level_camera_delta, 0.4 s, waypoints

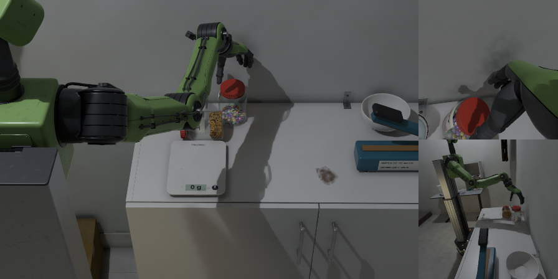R 33 1212 1554, 0 100 0, 64 0 77, 96, tips 15 -10 123, 21 104 125, 4 103 125, -12 104 121. Camera 1401, -2 69 72, 100 3 0

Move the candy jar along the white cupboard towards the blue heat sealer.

R500521500500500500500t500500500i500501500m500501500r500500500
